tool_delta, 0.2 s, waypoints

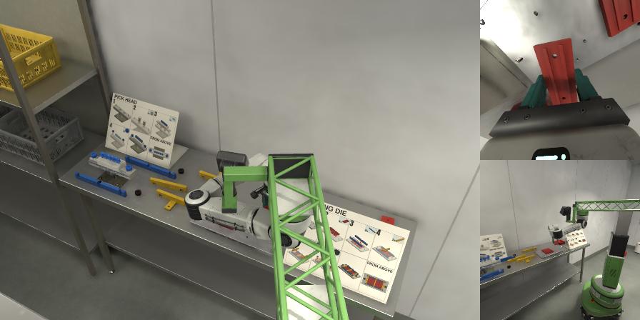R 115 1384 1278, 0 100 1, -66 0 75, 56. Base. Camera 1475, -1 65 76, 100 1 0

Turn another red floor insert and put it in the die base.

R528497499500500483490 B500500500
